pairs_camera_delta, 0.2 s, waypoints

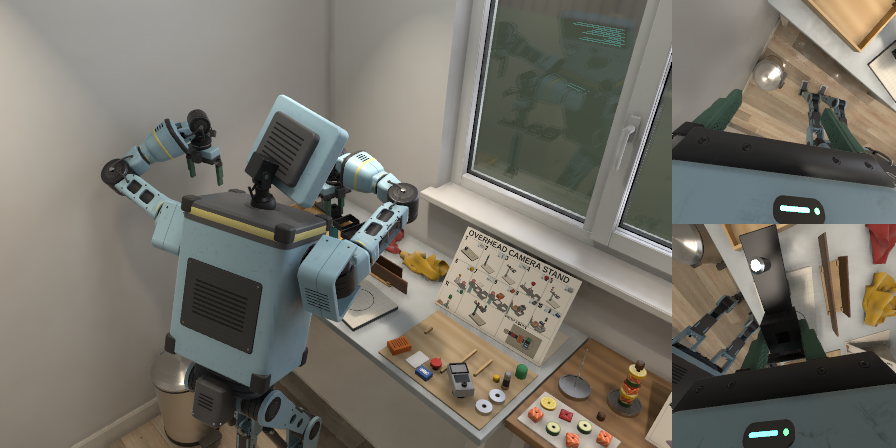R -5 -41 1983, 1 85 53, 82 -31 48, 40. L -454 -162 2000, -1 83 56, 88 27 -39, 110. Base. Camera 1370, 0 -83 -55

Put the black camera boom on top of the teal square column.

R: position x=+0 y=+8 z=+4 rotation rx=-0.2 ry=+0.1 rz=-0.1 grip=-10 | L: position x=+0 y=+0 z=+0 rotation rx=-0.4 ry=+0.5 rz=-0.2 | base forward=-1 left=+0 turn_left=+0.0
